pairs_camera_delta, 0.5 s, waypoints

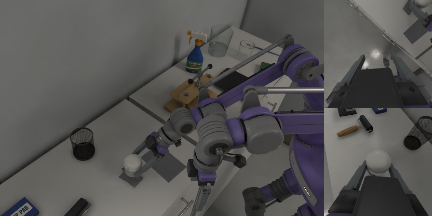R -96 202 1052, -69 66 29, -38 -67 63, 61. L 95 230 828, -8 71 70, -9 -71 70, 80. Camera 952, 8 -71 -70

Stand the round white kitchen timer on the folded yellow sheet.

R: position x=-11 y=+34 z=+15 rotation rx=+0.1 ry=-0.1 rz=+0.1 grip=-12 | L: position x=+0 y=+0 z=+0
